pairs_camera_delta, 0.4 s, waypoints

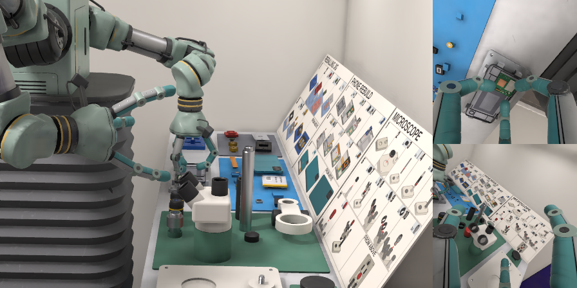R -108 -24 1212, 80 -6 60, 60 19 -78, 142, tips 0 -82 147, 71 41 147, -71 41 147. L -68 62 1764, -3 97 26, -49 21 -85, 36, tips 0 26 133, 22 -13 133, -22 -13 132. Base. Camera 1313, 3 -97 -25

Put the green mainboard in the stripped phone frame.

R: position x=+0 y=+0 z=+0 rotation rx=-0.1 ry=+0.0 rz=+0.0 | L: position x=-1 y=+22 z=+6 rotation rx=-0.2 ry=-0.4 rz=-0.5 grip=+1 thumb thumb_x=+0 thumb_y=+0 thumb_z=+0 index index_x=+0 index_y=+0 index_z=+0 middle middle_x=+0 middle_y=+0 middle_z=+0 | base forward=+0 left=+0 turn_left=+0.0
